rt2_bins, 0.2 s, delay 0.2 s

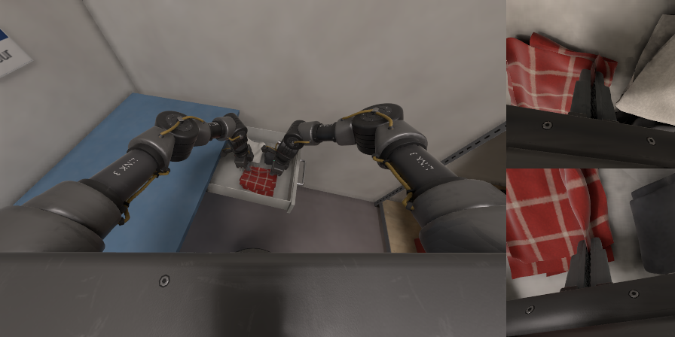R 558 -94 698, 5 22 -98, 97 -23 0, 3. L 585 25 697, -5 -22 -97, 97 -23 0, 3. Base. Head 0 57. Camera 120 0 1414, 54 0 -84, 0 -100 0

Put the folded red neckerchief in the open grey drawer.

0 133 127 128 128 128 128 255 132 127 128 128 128 128 253 128 128 128 128 128
